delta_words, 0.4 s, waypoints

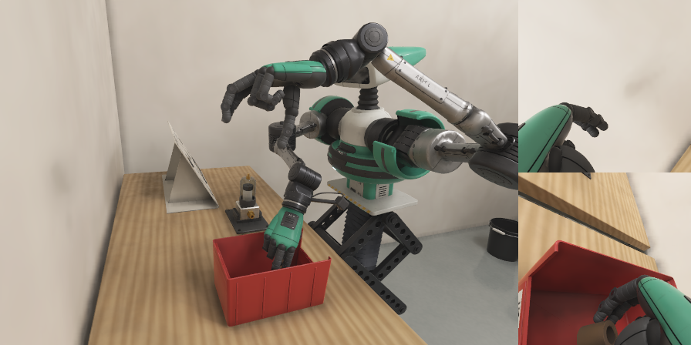R 70 440 592, -18 98 7, -29 1 -96, 26, tips 15 24 124, 24 64 125, 6 66 125, -10 43 56, -22 42 51. L -1 93 488, -38 88 -28, 91 40 2, 85, tips 15 3 124, 24 -97 125, 6 -97 125, -10 -40 66, -22 -39 60. Base. Camera 511, 1 33 94, 100 -4 0

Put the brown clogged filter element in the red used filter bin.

R right 2 down 35 away 1 tipaway 0 close 15t500510498i499496499m500493498r500500500l501500500 L up 1 open 1t501500500i500500500m500500500r500500499l500500500 B500500500
